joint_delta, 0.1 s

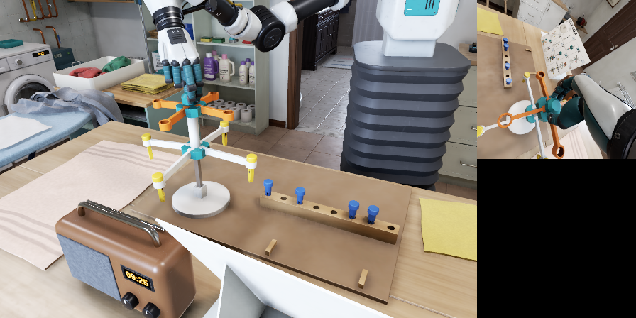R joints 54 46 63 61 -100 -47, 526 -529 298, -1 -1 -100, 81 58 -1, 33, tips 15 20 124, 23 67 125, 7 69 125, -10 40 66, -21 39 60. Torso joints 463. Base. Camera 1229 -238 553, -84 -23 -49, -24 97 -4

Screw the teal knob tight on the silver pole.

R389533649471589748482t501518496i499492498m499493497r500500498l500500498 B500500500
